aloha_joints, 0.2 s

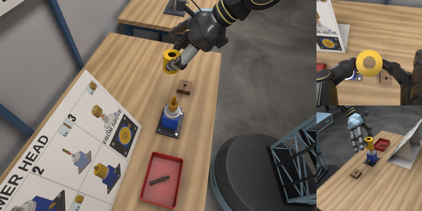R joints 11 14 0 132 -3 0 92, 665 -119 250, 56 -11 -82, -18 -98 0, 45, tips 0 -36 175, 30 107 171, 0 33 177, -30 97 176. Torso joints 517. Camera 696 323 618, 2 -57 -82, -100 -6 2
[0.199, 0.239, 0.005, 2.296, -0.048, -0.002, 1.609, 0.30, 0.000, -0.036, 0.175, 0.030, 0.107, 0.171, 0.000, 0.033, 0.177, -0.030, 0.097, 0.176, 0.517]

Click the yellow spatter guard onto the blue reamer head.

[0.123, 0.188, 0.017, 2.326, -0.034, 0.020, 1.600, 0.20, 0.000, -0.005, 0.164, 0.030, 0.109, 0.170, 0.000, -0.012, 0.157, -0.030, 0.098, 0.175, 0.517]
